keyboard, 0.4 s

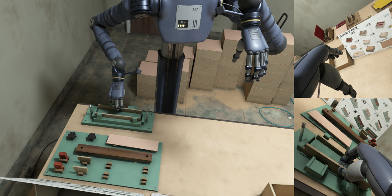R -109 840 908, 2 100 -10, -8 -9 -99, 0, tips 15 40 123, 22 56 124, 5 55 124, -10 43 56, -22 42 51. L 338 439 684, 0 100 0, -14 0 99, 96, tips 15 12 123, 21 -106 124, 4 -106 125, -13 -107 122, -28 -104 102. Base. Camera 902, 2 65 76, 100 -3 0

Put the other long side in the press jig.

R> a1 f3
